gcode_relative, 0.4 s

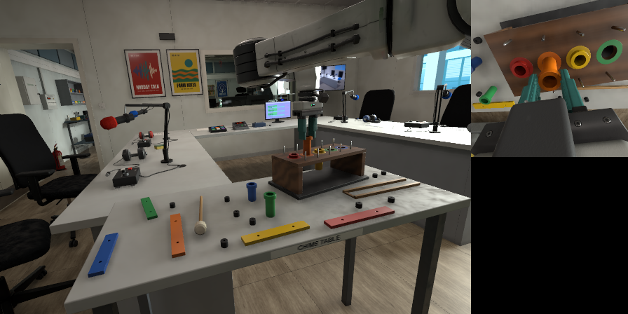R 783 -273 193, 0 0 -100, -22 -98 0, 35. Base. Camera 297 429 340, 77 -59 -25, -62 -78 -6

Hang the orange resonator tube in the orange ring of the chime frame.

G91 G1 X-0.3 Y0.5 Z-44.1 A0.0 B0.0 C0.0 S0.0
